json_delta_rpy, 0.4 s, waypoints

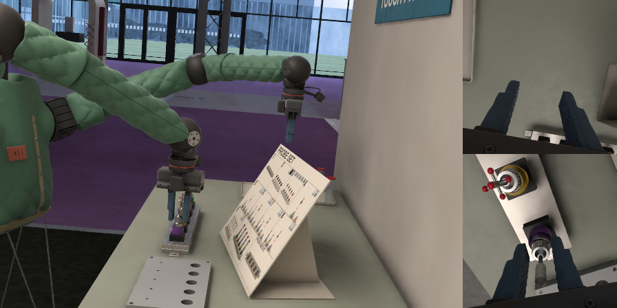R 713 -115 925, 0 0 -100, 99 16 0, 26. L 873 330 1092, 0 0 -100, 30 -95 0, 46. Base. Camera 1301 -1466 1375, -32 93 -19, 94 34 8

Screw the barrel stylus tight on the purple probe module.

{"right": {"position": {"x": 0.4, "y": -0.9, "z": 0.3}, "rotation": {"roll": -0.2, "pitch": -0.2, "yaw": 53.2}}, "left": {"position": {"x": 0.3, "y": -0.7, "z": -0.3}}}
